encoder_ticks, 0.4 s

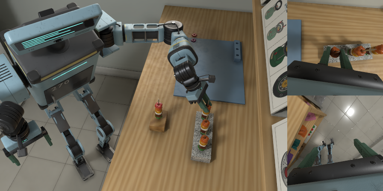R joints 4 133 39 112 128 -81 43, 431 -291 243, 0 0 -100, 0 -100 0, 110. L joints 116 57 -81 97 -122 81 64, 637 391 131, 53 23 -82, 40 -92 0, 28. Torso joints 381. Base. Camera 1048 -246 1055, -53 38 -76, 62 78 -4
2094,3561,2489,3328,3501,1126,2538,110,3370,2699,1123,3156,657,2967,2782,28,381,0,0,2048

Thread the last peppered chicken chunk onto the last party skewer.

2094,3561,2489,3328,3501,1126,2538,110,3371,2697,1124,3151,663,2969,2778,48,381,0,0,2048
